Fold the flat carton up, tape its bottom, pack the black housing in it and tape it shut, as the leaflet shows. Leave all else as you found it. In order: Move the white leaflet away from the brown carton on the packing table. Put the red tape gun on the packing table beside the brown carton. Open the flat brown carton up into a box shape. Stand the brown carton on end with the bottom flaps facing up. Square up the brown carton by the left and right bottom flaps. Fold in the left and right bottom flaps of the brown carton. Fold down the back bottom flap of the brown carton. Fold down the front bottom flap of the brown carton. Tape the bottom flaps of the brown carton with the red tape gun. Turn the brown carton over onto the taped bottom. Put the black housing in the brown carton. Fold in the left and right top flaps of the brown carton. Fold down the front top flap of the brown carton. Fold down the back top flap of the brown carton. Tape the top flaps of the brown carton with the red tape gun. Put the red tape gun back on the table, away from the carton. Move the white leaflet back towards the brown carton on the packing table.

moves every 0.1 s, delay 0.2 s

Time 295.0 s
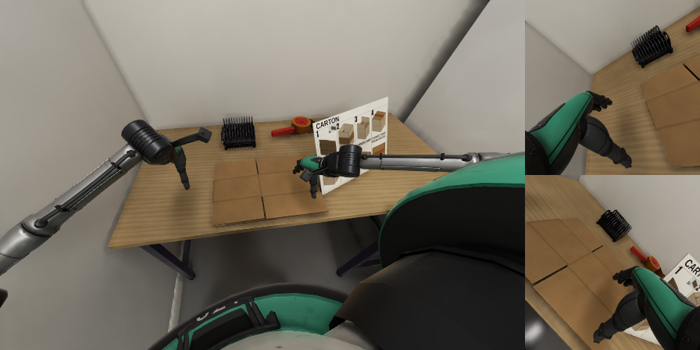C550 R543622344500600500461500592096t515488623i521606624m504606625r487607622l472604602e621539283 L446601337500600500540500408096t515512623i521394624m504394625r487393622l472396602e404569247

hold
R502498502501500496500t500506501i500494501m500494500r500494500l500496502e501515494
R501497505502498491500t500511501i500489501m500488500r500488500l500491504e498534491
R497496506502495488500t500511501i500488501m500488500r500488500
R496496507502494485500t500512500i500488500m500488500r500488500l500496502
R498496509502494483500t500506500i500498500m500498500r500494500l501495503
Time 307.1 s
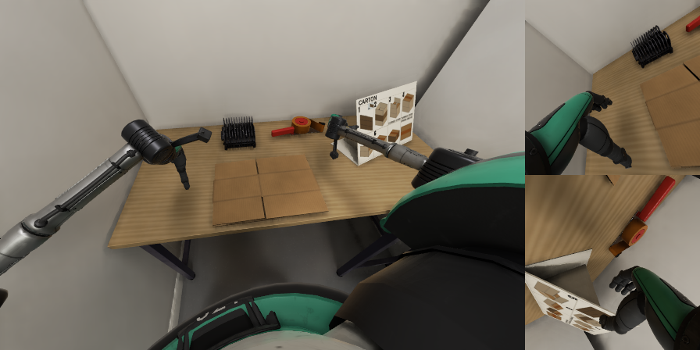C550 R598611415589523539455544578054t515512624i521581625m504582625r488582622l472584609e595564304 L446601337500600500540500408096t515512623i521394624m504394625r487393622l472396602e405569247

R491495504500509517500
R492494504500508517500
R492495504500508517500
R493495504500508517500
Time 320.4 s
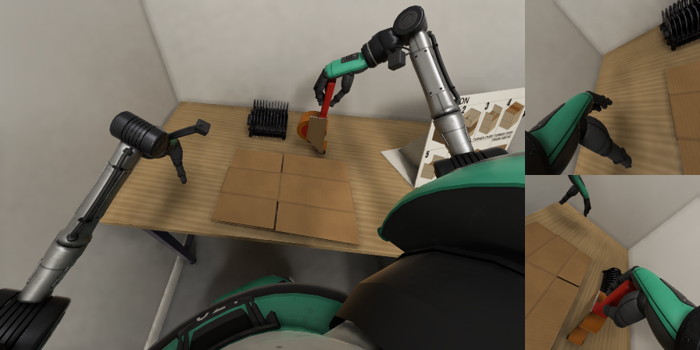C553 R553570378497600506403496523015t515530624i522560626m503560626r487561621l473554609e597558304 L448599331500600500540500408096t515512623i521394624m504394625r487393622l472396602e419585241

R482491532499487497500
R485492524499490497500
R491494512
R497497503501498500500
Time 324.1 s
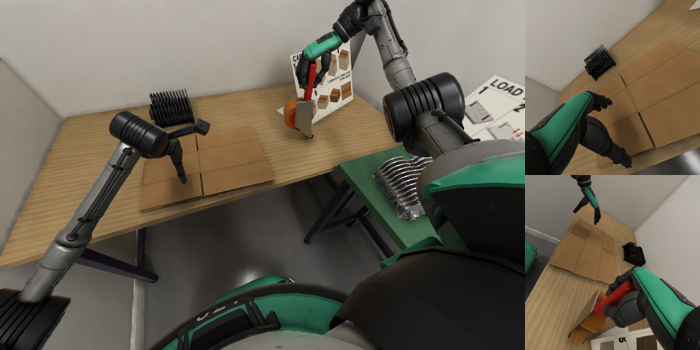C554 R544569393500600499400500499015t515529624i522560626m504560626r487561621l473554609e576543319 L449599331500600500539500408096t515512623i521394624m504394625r487393622l472396602e419584240

R500503496
R499503496
R499503497
R500504497
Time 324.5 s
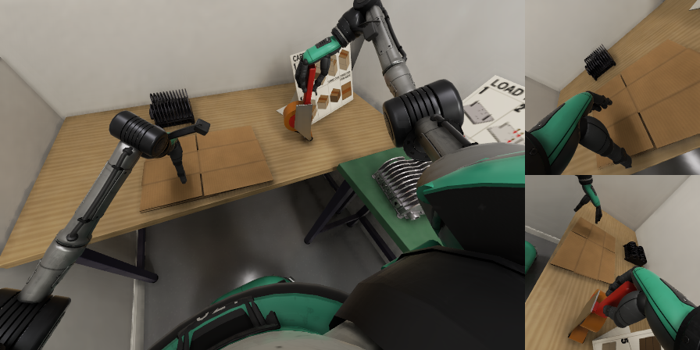C554 R544571393500600499400500499015t515529624i522560626m504560626r487561621l473554609e577546318 L449599331500600500539500408096t515512623i521394624m504394625r487393622l472396602e419584241

R501504497
R501504497
R500503497
R500504497
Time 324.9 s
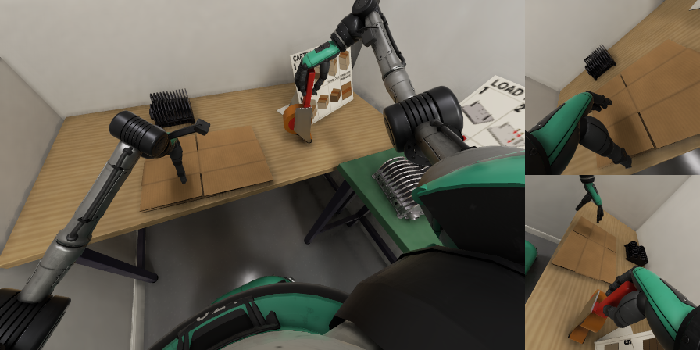C554 R544573391500600499400500499015t515530624i522560626m504560626r487561621l473554609e579548317 L449599331500600500539500408096t515512623i521394624m504394625r487393622l472396602e419584240

R500497500
hold
hold
hold
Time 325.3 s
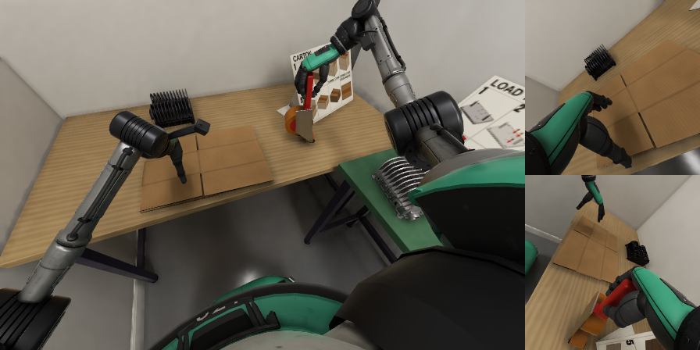C554 R545573391501600499400501499015t515530624i522560626m504560626r487561621l473554609e579548317 L449599331500600500539500408096t515512623i521394624m504394625r487393622l472396602e419584241

hold
hold
R501499491
R501500481t504541480i498473487m501484492r501494498
R501503472
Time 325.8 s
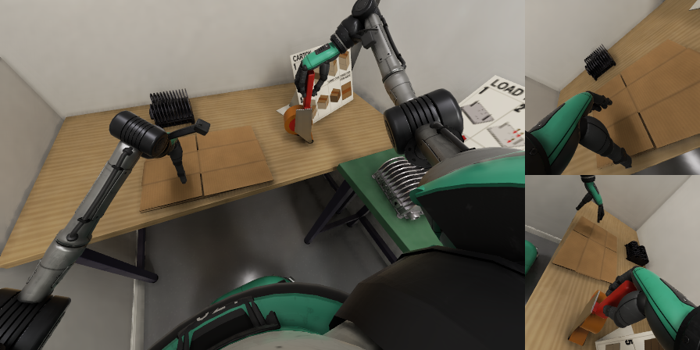C554 R545573390500600499400500499015t515530624i522560626m504560626r487561621l473554609e580549316 L449599331500600500539500408096t515512623i521394624m504394625r487393622l472396602e419584240

R501505467
R501509465
R501512463
R501518461
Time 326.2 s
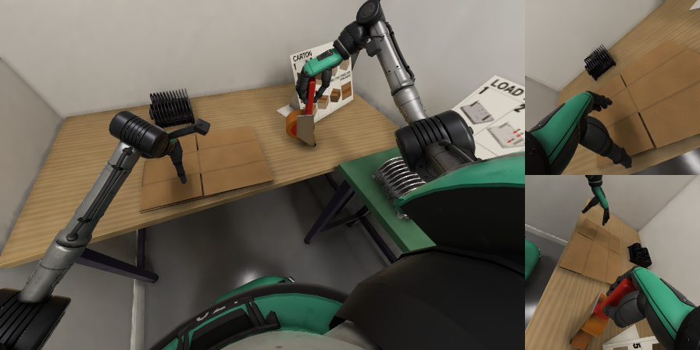C553 R545575380501600501400501499015t515530624i520560626m503560625r488561621l473554609e591558308 L449599332500600500539500408096t515512623i521394624m504394625r487393622l472396602e419584241

R501523460
R500525460
R500527462
R501530466
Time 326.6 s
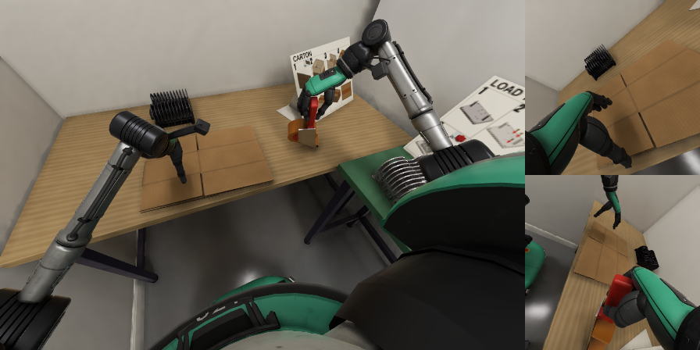C553 R545581364502600502400502499015t515529624i520560626m503559625r488559620l473554609e603563296 L449599332500600500539500408096t515512623i521394624m504394625r487393622l472396602e420584241

R501532469
R500534471
R500534474
R500534478
